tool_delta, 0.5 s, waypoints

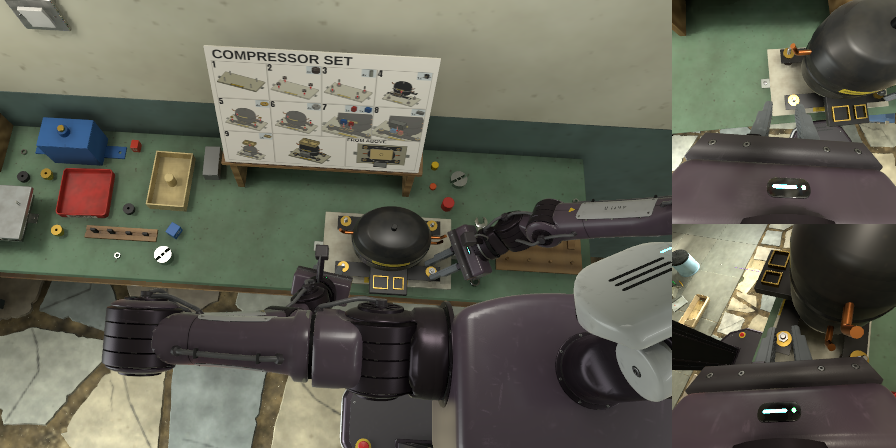R 219 1280 327, -71 67 -21, -28 0 96, 21. L -14 1210 308, 13 82 56, 97 0 -23, 32. Base. Camera 1339, 0 95 32, 100 0 0

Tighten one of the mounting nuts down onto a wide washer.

R500500499504500496500 L500500500 B500500500
